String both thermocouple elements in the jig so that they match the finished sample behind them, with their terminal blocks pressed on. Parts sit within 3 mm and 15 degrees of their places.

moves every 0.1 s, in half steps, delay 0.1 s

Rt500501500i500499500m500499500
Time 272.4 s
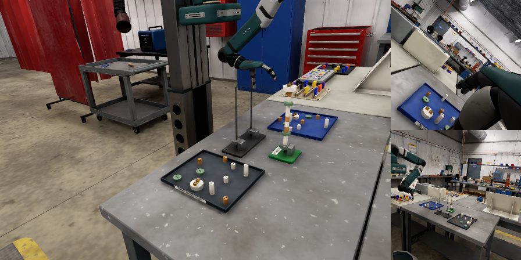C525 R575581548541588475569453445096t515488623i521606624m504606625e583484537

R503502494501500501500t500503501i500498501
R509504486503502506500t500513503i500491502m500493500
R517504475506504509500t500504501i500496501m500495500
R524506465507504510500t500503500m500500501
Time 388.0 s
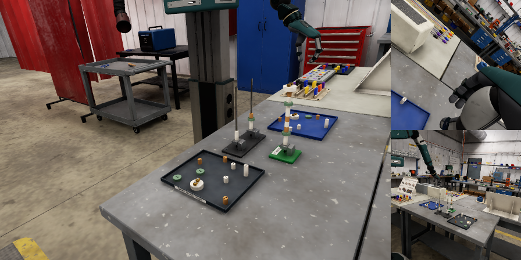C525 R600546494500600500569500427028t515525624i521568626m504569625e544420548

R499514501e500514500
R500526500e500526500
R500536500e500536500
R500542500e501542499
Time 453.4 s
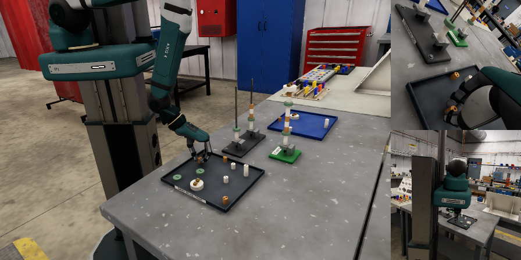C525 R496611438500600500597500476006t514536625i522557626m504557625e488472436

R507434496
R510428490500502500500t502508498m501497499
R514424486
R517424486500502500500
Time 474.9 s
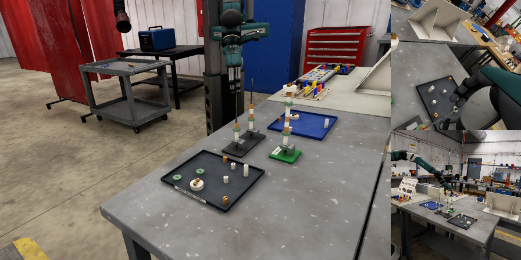C525 R531558459506600498477499403032t515523625i521570625m504570625e542469568

R511448503500498500500
R525444506501494501500
R552460510501490501500
R576482515500488500500
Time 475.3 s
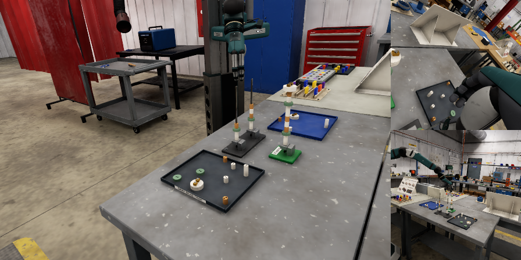C525 R537548460506600498481499402032t515523625i521570625m504570625e545462571

R588494515500486500500
R589498516501484501500
R590500518501484501500
R590500518500486500500
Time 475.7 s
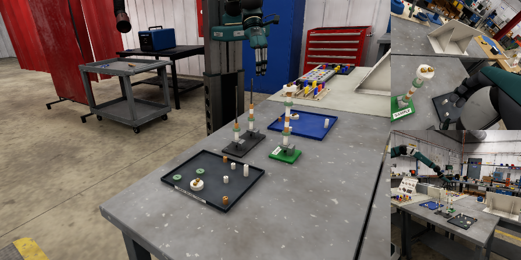C525 R556547463505600499492499400032t515523625i521570625m504570625e553456572

R590500518500486500500
R592500519501484501500
R592498519501484501500
R589500522500486500500
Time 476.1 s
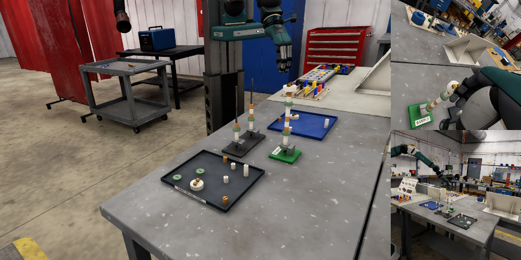C525 R575547467504600500504500400032t515523625i521570625m504570625e561454574

R586500528500486500500
R585500535500484500500
R583498539500484500500
R583500542500484500500
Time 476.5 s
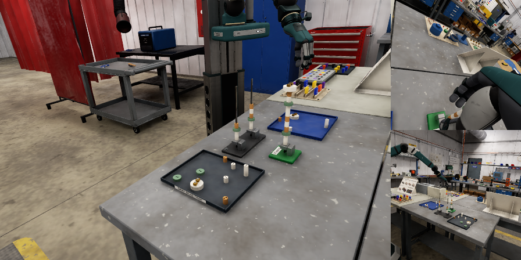C525 R593547474503600500515499401032t515523625i521570625m504570625e568450577

R584500543501484501500
R583502545501484501500
R582500543500484500500
R582502543500484500500
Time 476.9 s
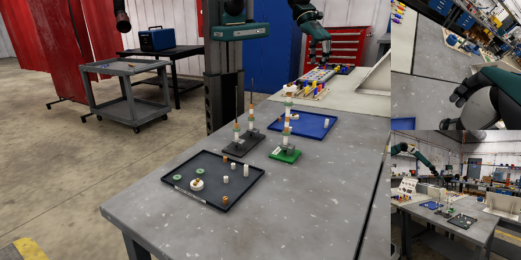C525 R610547483502600500527499404032t515523625i521570625m504570625e575447581

R582506543500484500500
R579512540500484500500
R559536532500488500500
R537564520500492500500
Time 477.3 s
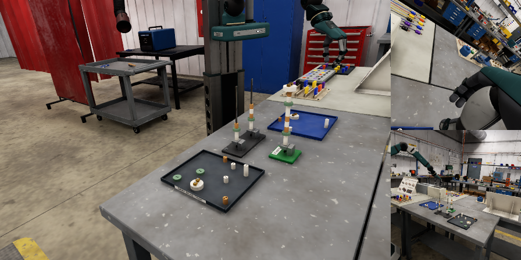C525 R625551492502600500537499407032t515523625i521570625m504570625e582447583

R518582510
R508586503500498500500
R503588503
R501588501499498501500
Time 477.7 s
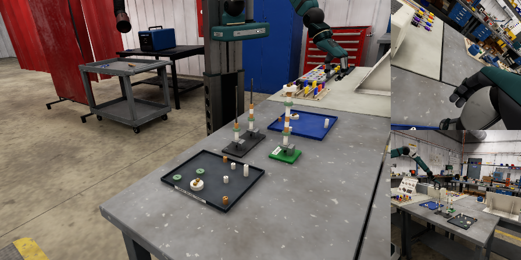C525 R628569493501600500539500408032t515523625i521570625m504570625e586458578

R500590500
R500588500499498501500
R499578501
R499564501
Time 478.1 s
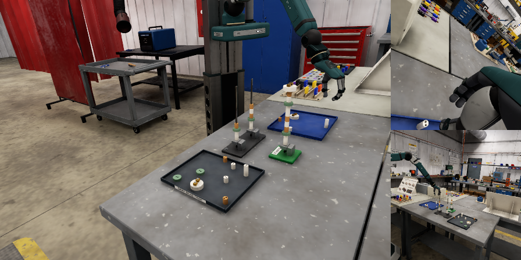C525 R628588493500600500540500409032t515523625i521570625m504570625e588472574

R499548501
R500532500
R500516500
hold
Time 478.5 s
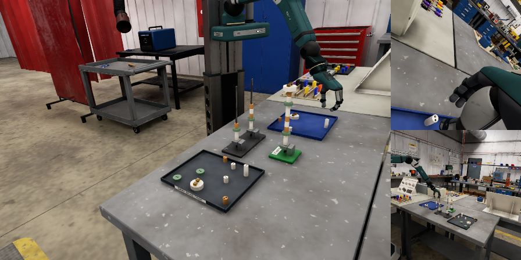C525 R628596493500600500540500409032t515523625i521570625m504570625e588478573

hold
R500504500
R500512500t501501500m500499500
R500520500
R500524500t500502500m500501500
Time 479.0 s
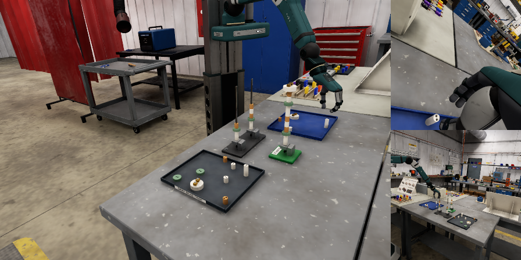C525 R628597493500600500540500409031t515524625i521570625m504570625e588481572

R501528499t500501500i500499500m500499500
R503530500t500501500i501500500m499500500
R501532501t500505499i500498500m500498500
R500530500t500501500i500498500m500498500
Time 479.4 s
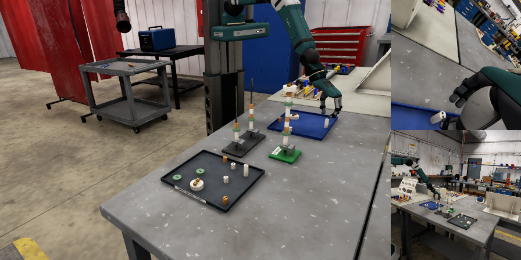C525 R628604493500600500540500409029t515525625i521569625m504570625e589487572

R499526499t500504499m500499500
R500522500t500499500m500499500
R500516500
R500512500
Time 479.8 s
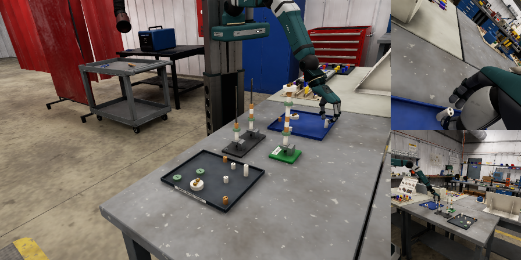C525 R628609493500600500540500409025t515528624i521568625m504568625e589491572

hold
R500502500
hold
hold
Rt500504500i500496500m500496500
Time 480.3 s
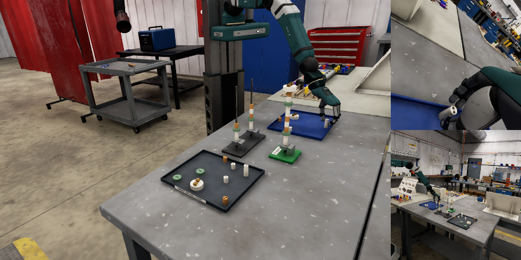C525 R628610493500600500540500409026t515527624i521567625m504568625e589492572

hold
Rt500504500i500496500m500496500
Rt500503500i500496500m500496500
Rt500503500i500496500m500496500
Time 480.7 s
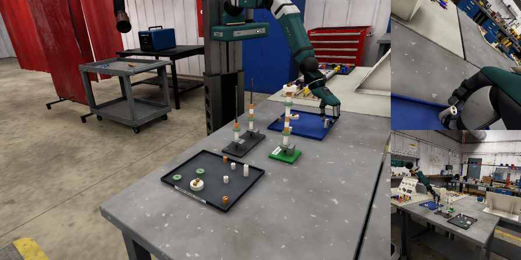C525 R628610493500600500540500409016t515531624i521563625m504563625e589492572

Rt500503500i500495500m500496500
Rt500503500i500495500m500495500
Rt500504500i500495500m500495500
Rt500499500i500499500m500495500
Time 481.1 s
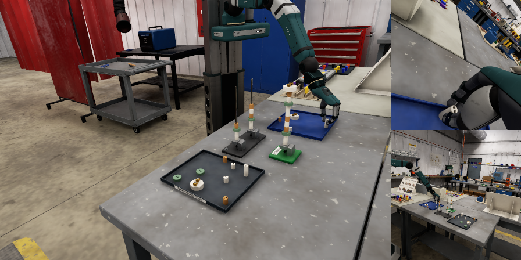C525 R628610493500600500540500409009t515534624i521558626m504557625e589492572

Ri500501500m500495500
Rt500503499i500497499m500500499
Rt500509498i500494498m500500499
Rt500507499i500496499m500501500
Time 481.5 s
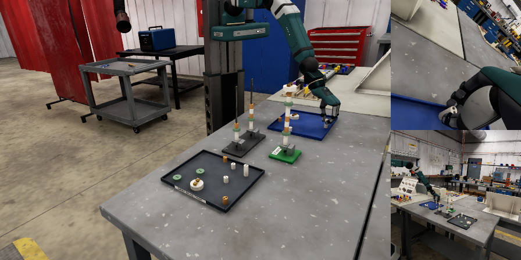C525 R628610493500600500540500409007t515534624i521557625m504555625e589492572

R500496500m500499500
R500484500
R500470500i499496499m500498499
R500454500
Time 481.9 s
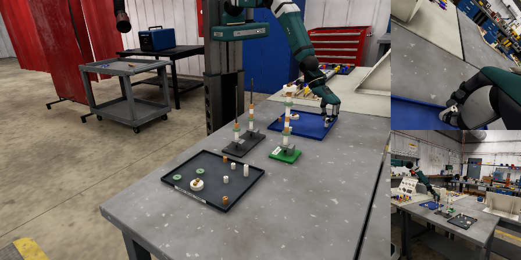C525 R628607493500600500540499409007t515535625i521557626m504556625e589489572

R500442500
R500432500
R499426501t501505498
R500424500i500495498
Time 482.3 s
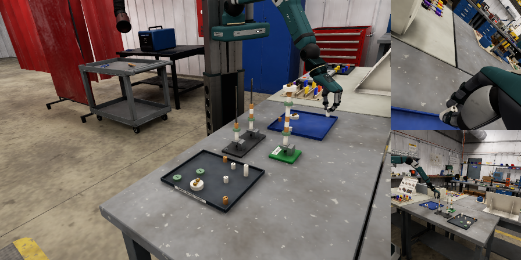C525 R628593493501600499540499409007t515535624i521557626m504556625e588476573

R500424500501498501500t501506498
R500424500
R501424499
R500426500
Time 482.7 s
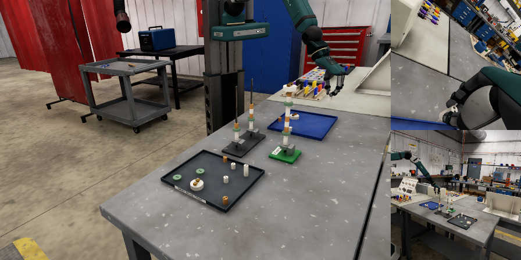C525 R628576493500600499541500409006t515535624i521556625m504556625e587463576

R500426500
R499426499
R500426500
R500426500
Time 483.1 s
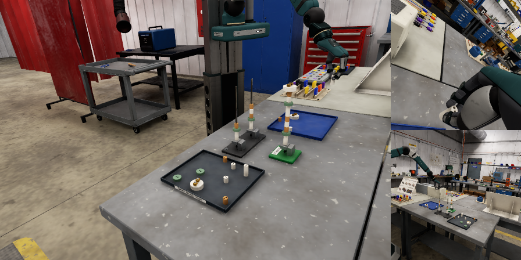C525 R628560493500600500541500409006t515535624i521556625m504556625e585453581

R500426500
R499434501
R500446500
R500462500
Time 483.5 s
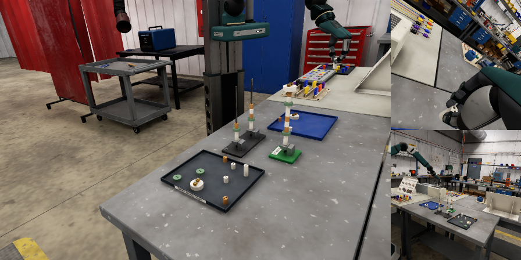C525 R628546493500600500541500409006t515535624i521556625m504556625e583445585

R501474499
R500486500
hold
hold
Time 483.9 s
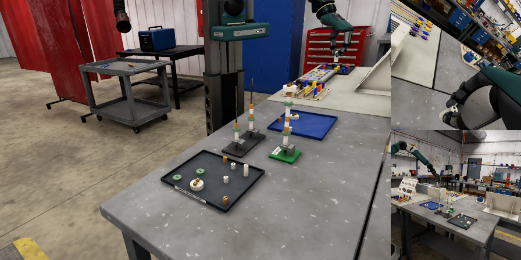C525 R628542493500600500541500409006t515535624i521556625m504556625e582443586

hold
B500500498
B499500492
B497500482
B495500472
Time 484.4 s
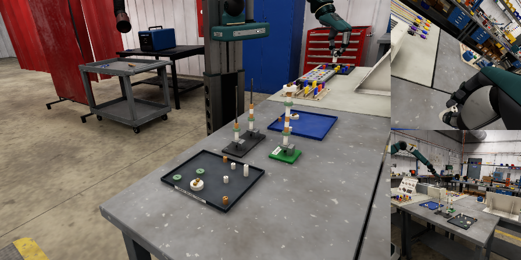C525 R624543491500600500539500408006t515535624i521556625m504556625e580443586

R496498499 B494500463
B493500454
B492500446
B490501440
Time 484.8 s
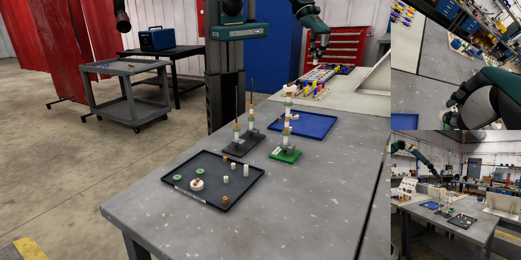C525 R599542486500600500526500403006t515535624i521556625m504556625e568443585

R499500501 B489501434
R497500500500502500500 B489501429
B488501425
B487501422
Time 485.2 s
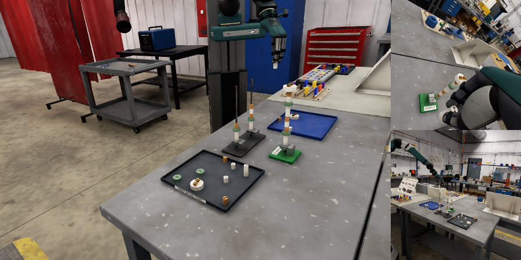C525 R558543483500600500505500400006t515535624i521556625m504556625e550443587

B487501420
R500498503 B487501418
B487501418
B487501420
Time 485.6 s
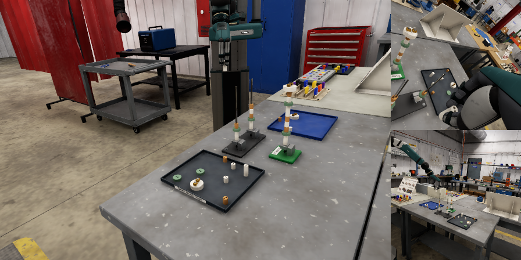C525 R513543492500600500480500402006t515535624i521556625m504556625e530443595

B488501423
Rm501498499 B488501427
B489501431
B490501438
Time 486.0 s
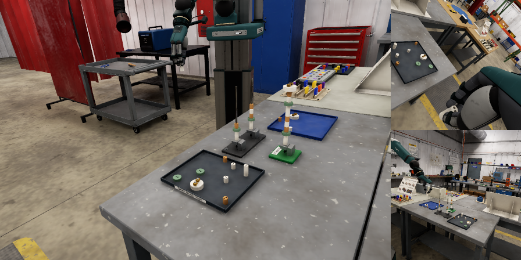C525 R474543509500600500459500409006t515535624i521556625m504555625e514443605

B491501444
B492501451
R501500499 B494501459
R501500499 B495500468
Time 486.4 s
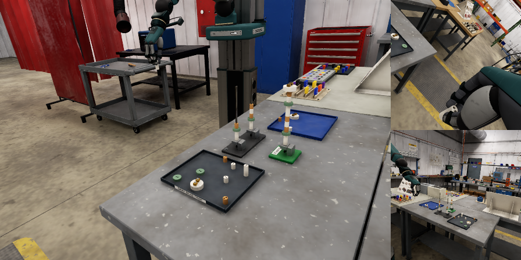C525 R451542526500600500445500416006t515535624i521556625m505555625e504443615

B496500477
B498500487
R503498500
R501500499500500500500 B504500499
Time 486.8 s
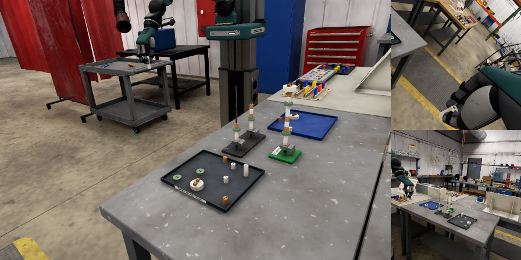C525 R444542531500600500442500419006t515535624i521556625m505555625e502443618

B510500500
B517500500
B523500500
B529500499
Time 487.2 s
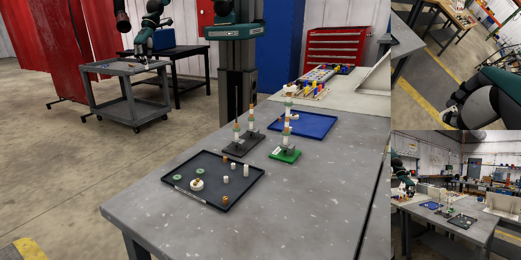C525 R441542526500600500442500419006t515535624i521556625m505555625e498443612

B535500499
B540500499
B545500499
B551500499
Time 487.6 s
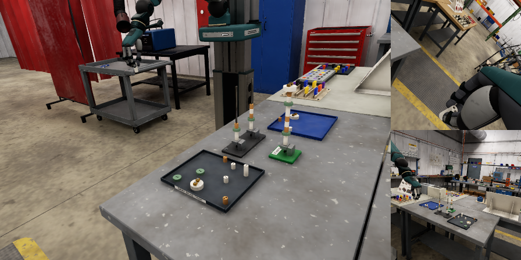C525 R430542512500600500442500419006t515535624i521556625m505555625e487443599

B555500500
B559500500
B563500500
B566500500
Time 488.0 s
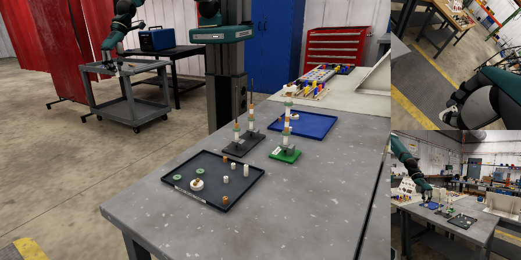C525 R415542492500600500442500419006t515535624i521556625m505555625e472443579

B568500501
B571500501
B572500500
B573500500
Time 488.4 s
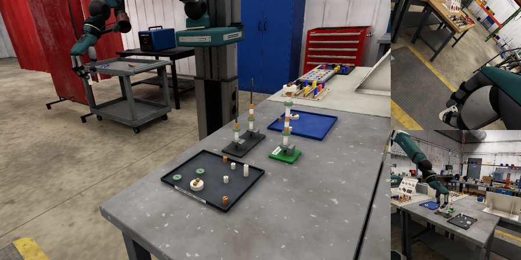C525 R396542468500600500442500419006t515535624i521556625m505555625e453443554

B573500500
B574500500
B573500500
B571500501
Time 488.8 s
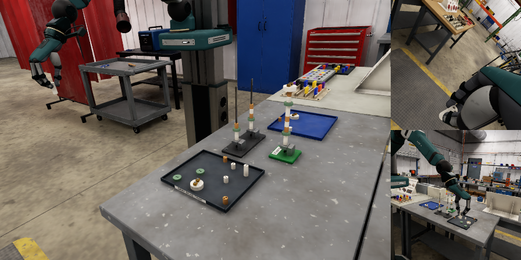C525 R377543442500600500442500419006t515535624i521556625m505555625e434443529

B570500501
B567500500
B564500500
B561500500
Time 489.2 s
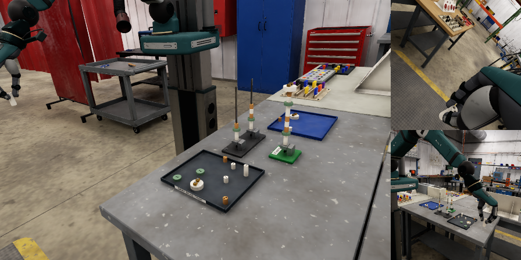C525 R359543419500600500442500419006t515535624i521556625m505555625e416443506

B557500500
B553500500
B548500500
B543500500
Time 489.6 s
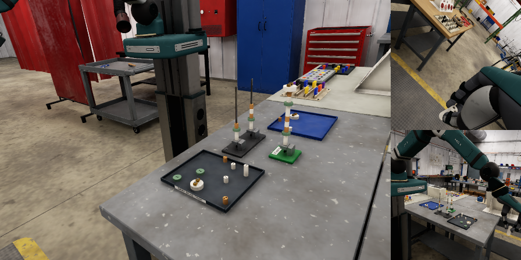C525 R345543400500600500442500419006t515535624i521556625m505555625e402443487

B538500501
B532500501
B526500500
B520500500
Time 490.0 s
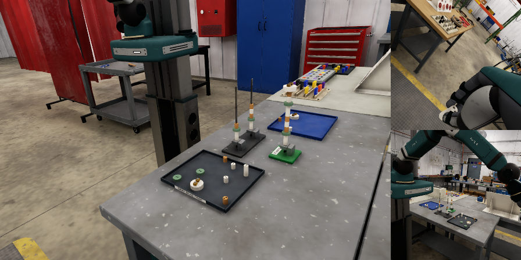C525 R336543388500600500442500418006t515535624i521556625m505555625e394443476

B513500500
B507500500
B505500503
B510500510
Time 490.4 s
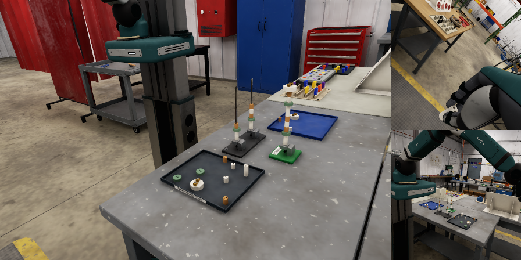C525 R334542385500600500442500418006t515535624i521556625m505555625e391443472

B521501521
R500504494 B533501531
B543502538
B552502546
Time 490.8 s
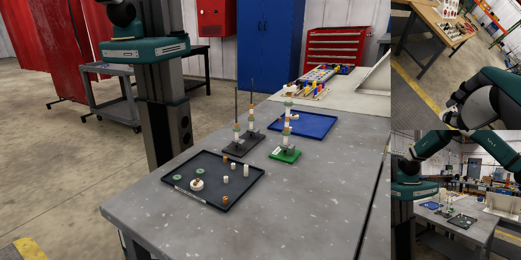C525 R341543366500600500450500414006t515535624i521556625m505555625e390443457

B558503553
R500500497 B562504557
B565504560
B566504558
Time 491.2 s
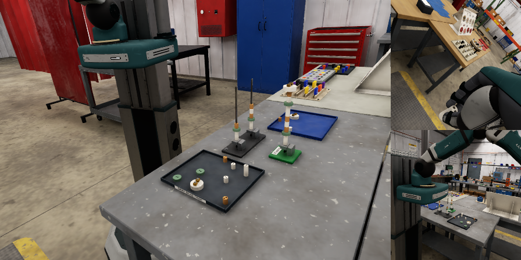C525 R359542329500600500465500406006t515535624i521556625m505555625e391443427

R500500500 B564504557
B560503554
B554503548
B546502542
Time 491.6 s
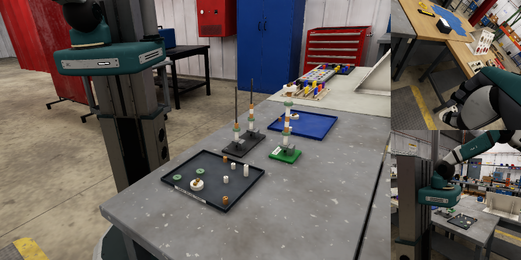C525 R381543296500600500481500402006t515535624i521556625m505555625e397443399

B537502533
B526501523
R499498504t502506499m500497499 B514501512
R496496504
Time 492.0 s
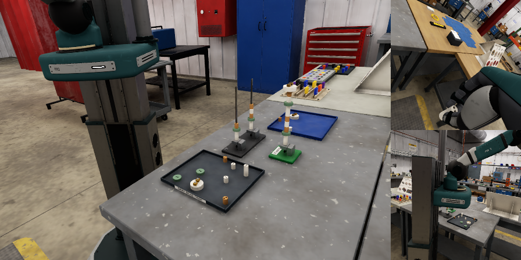C525 R392543282500600500489500401006t516535624i521556625m505555625e400443386

hold
hold
hold
R501502499
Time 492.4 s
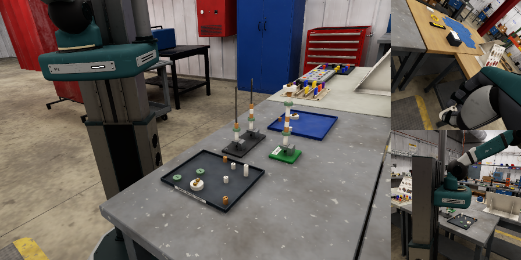C525 R392542282500600500488500401005t517535625i521556625m505554625e400443386

hold
hold
hold
hold
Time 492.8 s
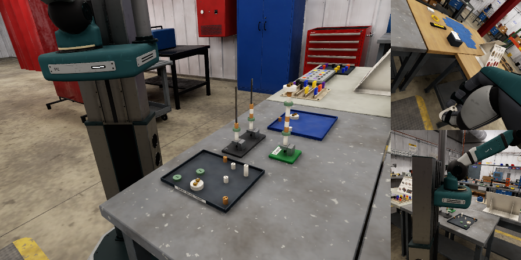C525 R393543282500600500489500401005t517535625i521556625m505554625e401443386

hold
Rt499506498m500499499 B500500504
B500500517
R503500500 B500500535
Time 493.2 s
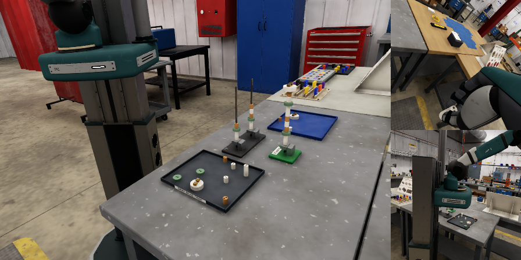C525 R396543282500600500491500400006t516535624i521556625m504555625e402443386

B500500548
B500500551
B500500543
B500500525
